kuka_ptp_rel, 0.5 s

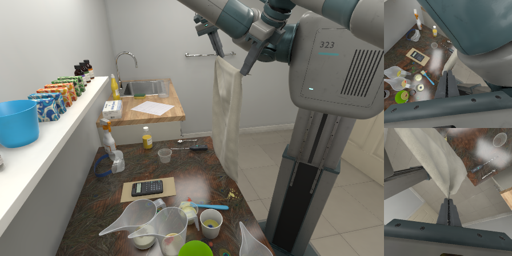R joints -56 147 -124 135 40 65 17, -56 -490 1371, -30 30 -91, -12 -95 -28, 3. L joints 95 -15 -68 116 97 -77 39, 206 -268 1371, -27 -43 -86, -96 15 23, 3. Torso joints 932. Camera 862 -38 1508, -73 -50 -46, -56 83 0

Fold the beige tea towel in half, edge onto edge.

R: GRIP(0.0)
L: GRIP(4.8)
